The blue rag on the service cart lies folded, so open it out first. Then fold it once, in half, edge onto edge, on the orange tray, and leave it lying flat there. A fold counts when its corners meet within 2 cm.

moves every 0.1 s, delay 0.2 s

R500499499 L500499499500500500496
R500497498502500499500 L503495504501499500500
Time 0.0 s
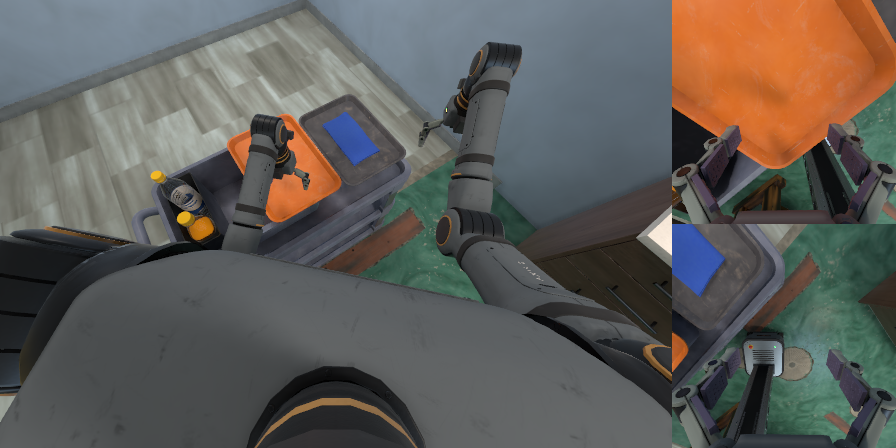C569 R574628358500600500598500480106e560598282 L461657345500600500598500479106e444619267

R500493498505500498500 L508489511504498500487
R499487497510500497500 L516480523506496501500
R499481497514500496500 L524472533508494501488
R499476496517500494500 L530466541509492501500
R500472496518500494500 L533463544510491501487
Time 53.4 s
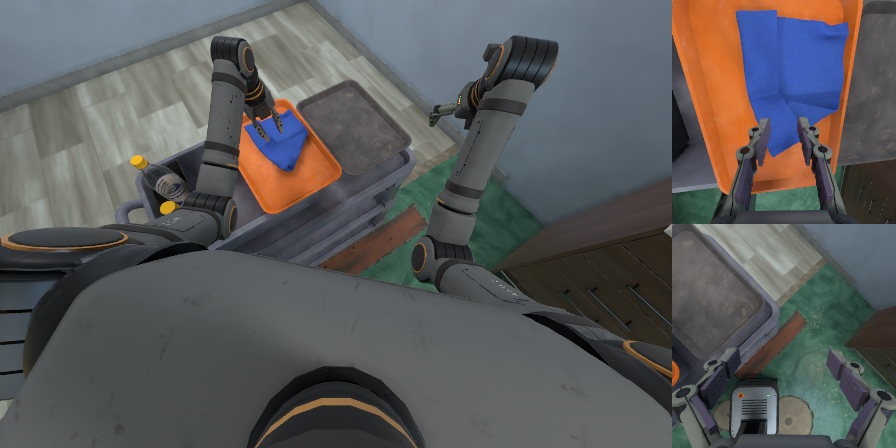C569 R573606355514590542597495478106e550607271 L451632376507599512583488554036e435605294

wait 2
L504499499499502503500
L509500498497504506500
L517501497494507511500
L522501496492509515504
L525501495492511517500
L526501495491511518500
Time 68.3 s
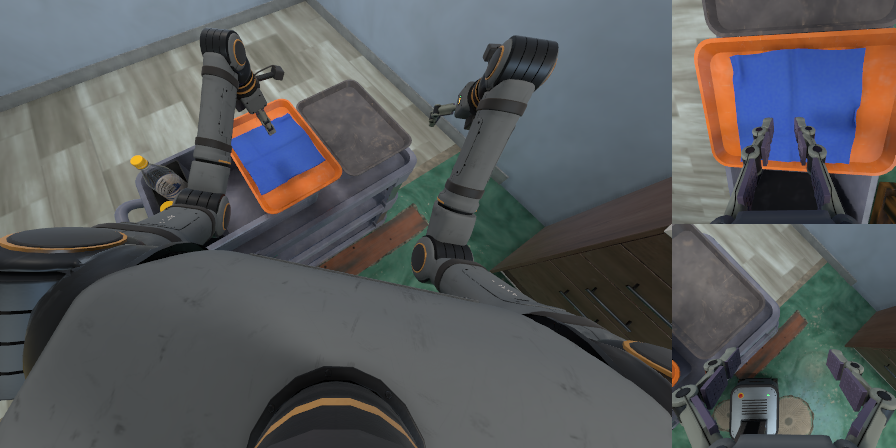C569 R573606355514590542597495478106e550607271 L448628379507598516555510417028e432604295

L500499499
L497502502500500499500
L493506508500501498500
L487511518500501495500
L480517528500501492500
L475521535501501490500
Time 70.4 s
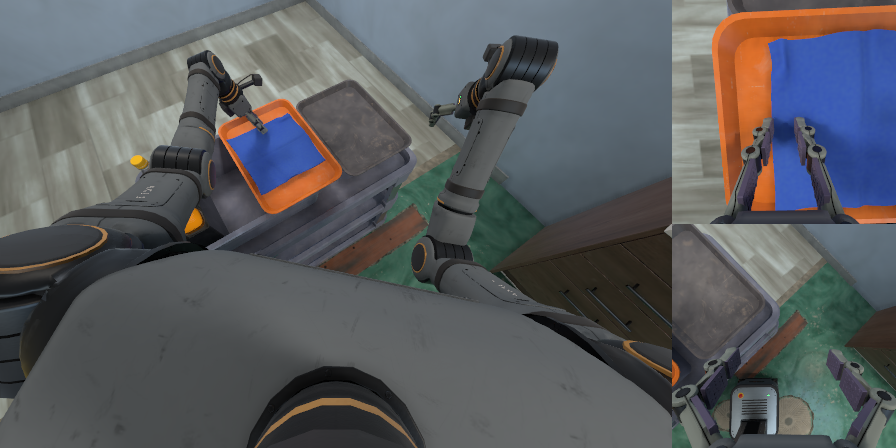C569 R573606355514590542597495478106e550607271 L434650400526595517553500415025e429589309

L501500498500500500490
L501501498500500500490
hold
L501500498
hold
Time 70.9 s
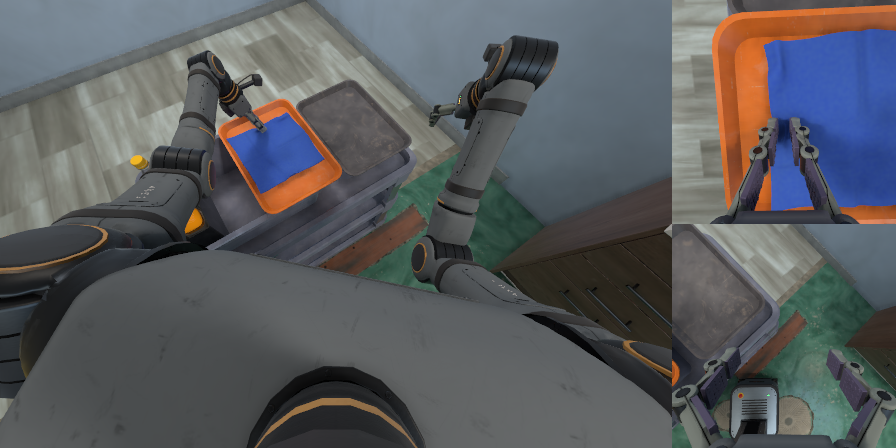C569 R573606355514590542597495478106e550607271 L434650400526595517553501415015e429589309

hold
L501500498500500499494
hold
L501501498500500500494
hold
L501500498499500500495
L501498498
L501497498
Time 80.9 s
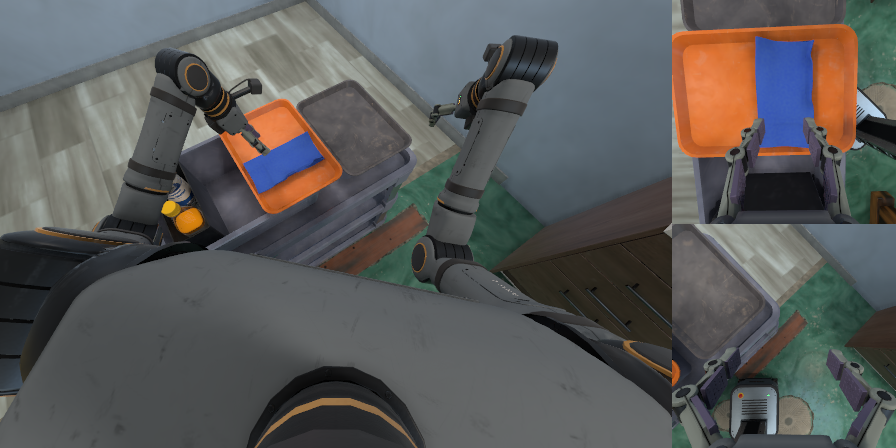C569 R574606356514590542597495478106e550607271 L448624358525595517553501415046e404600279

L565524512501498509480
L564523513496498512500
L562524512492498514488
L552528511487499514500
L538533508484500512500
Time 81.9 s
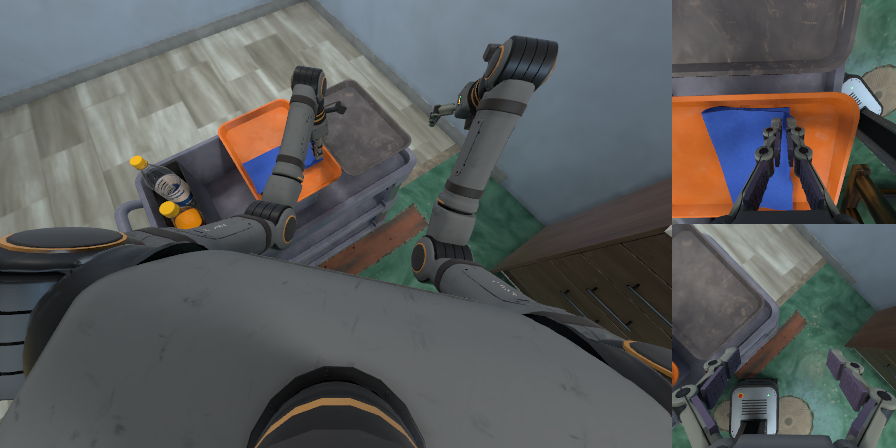C569 R573606355514590542597495478106e549607271 L484647367500600500554500416005e465607290

L500505499500500500505
hold
hold
hold
L499500499500500500503
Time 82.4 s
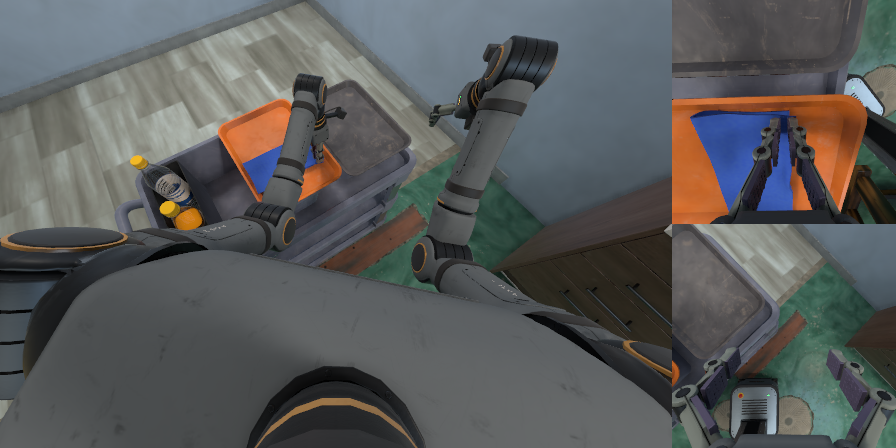C569 R573606355514590542597495478106e549607271 L484650367500600500554500416010e465607289

hold
L500500499
L500499499
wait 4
L500493499502499500500
L499485498504499499505
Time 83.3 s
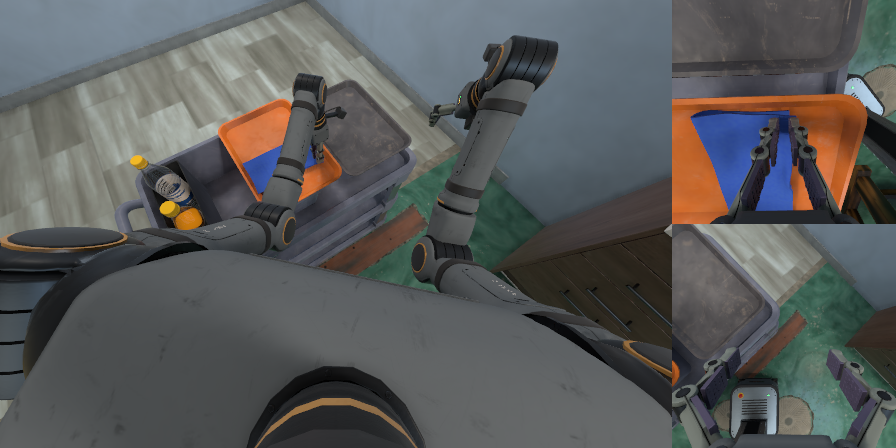C569 R573606355514590542597495478106e550607271 L484650367500600500554500416013e465607290

L497474496507500497500
L495465493510500496524
L489458486514500495500
L483454481518500494535
L478454475520500494500
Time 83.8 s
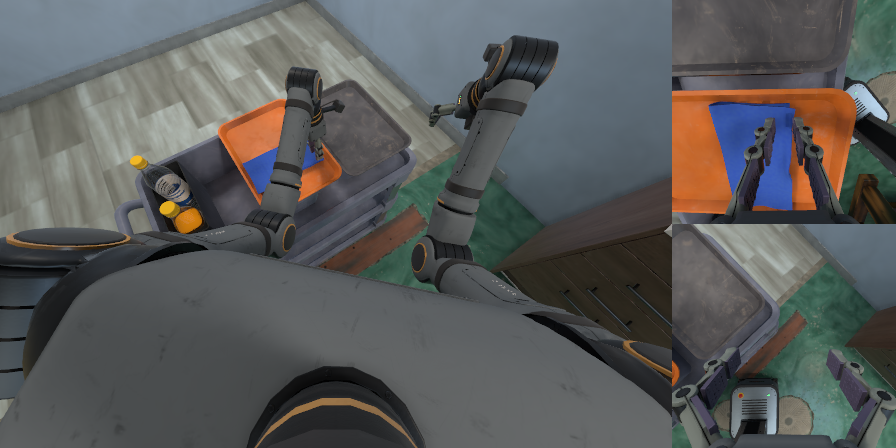C569 R573606355514590542598495478106e550607271 L484643366503600507555504416023e465609286

L476456474520500495525
L478462476517500496500
L483470481513500497500
L489481488
L495491494503500499500
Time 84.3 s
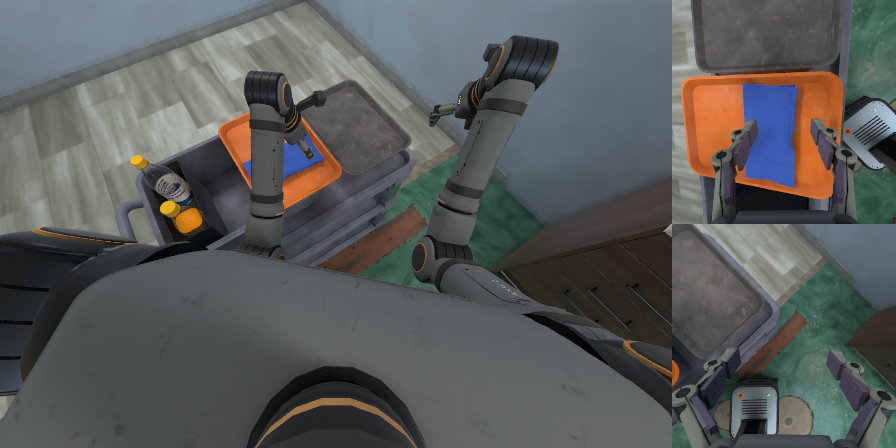C569 R573606356514590542598495478106e550607272 L476624358511594534556522420070e459617272

hold
hold
hold
hold
hold
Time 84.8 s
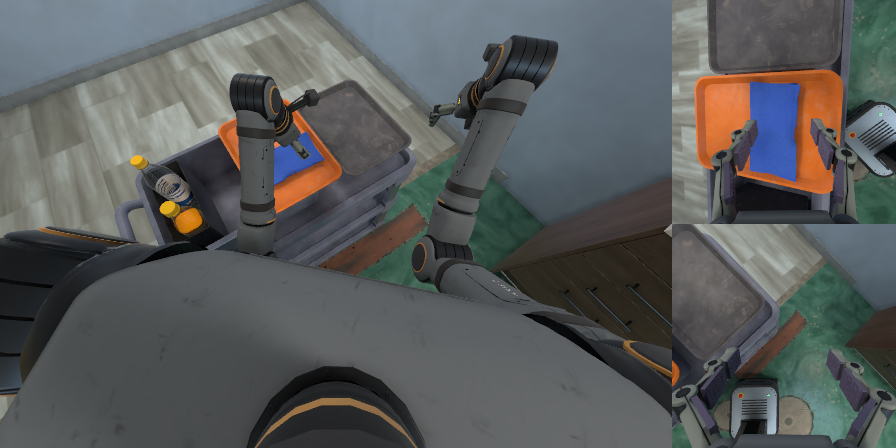C569 R573606356514590542598495478106e550607271 L473620355512591540556526422070e455618269

hold
hold
hold
hold
hold
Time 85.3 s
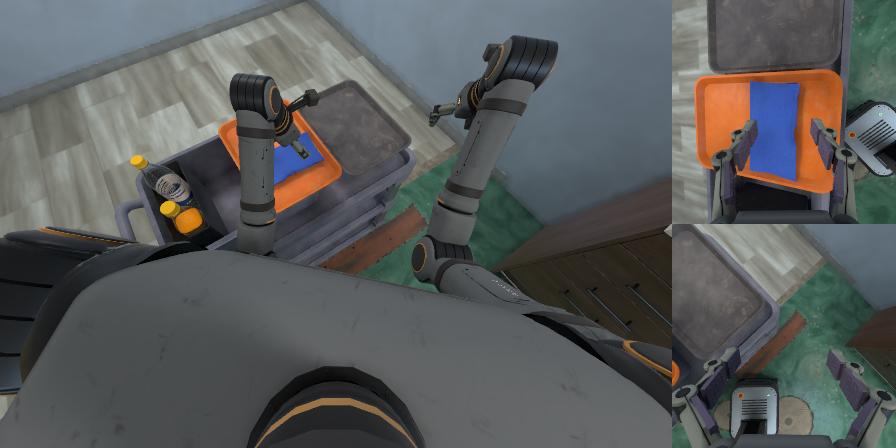C569 R573606356514590542597495478106e550607271 L473620355512591540556526422070e455618269

hold
hold
hold
hold
hold
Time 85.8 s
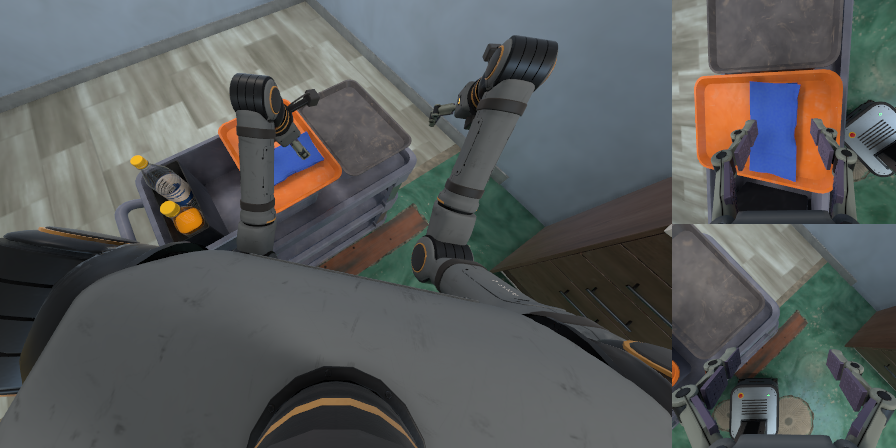C569 R573606356514590542598495478106e550607271 L473620355512591540556526422070e455618269

done
